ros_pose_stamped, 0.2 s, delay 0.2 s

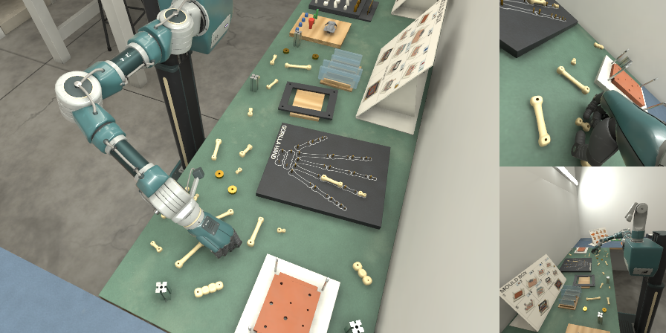R 393 -586 -4, 0 0 -100, 100 5 0, 12, tips 17 28 107, 17 66 107, 6 44 74, -10 40 66, -21 39 60. Base. Camera 632 -919 877, -25 54 -80, 91 41 -1
pose: {position: {x: 0.3932, y: -0.5856, z: -0.0043}, orientation: {x: 0.688, y: 0.726, z: -0.001, w: 0.001}}
gripper: {position: 0.0122}
thumb: {thumb_x: 0.0173, thumb_y: 0.0276, thumb_z: 0.1065}
index: {index_x: 0.0174, index_y: 0.0660, index_z: 0.1074}
middle: {middle_x: 0.0061, middle_y: 0.0438, middle_z: 0.0741}
ring: {ring_x: -0.0101, ring_y: 0.0404, ring_z: 0.0656}
little: {little_x: -0.0214, little_y: 0.0392, little_z: 0.0596}
base: {forward: 0.0000, left: 0.0000, turn_left: 0.000}

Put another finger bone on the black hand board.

pose: {position: {x: 0.3930, y: -0.5852, z: -0.0051}, orientation: {x: 0.688, y: 0.726, z: -0.004, w: -0.001}}
gripper: {position: 0.0034}
thumb: {thumb_x: 0.0173, thumb_y: 0.0326, thumb_z: 0.1065}
index: {index_x: 0.0187, index_y: 0.0578, index_z: 0.1080}
middle: {middle_x: 0.0061, middle_y: 0.0439, middle_z: 0.0742}
little: {little_x: -0.0212, little_y: 0.0393, little_z: 0.0597}
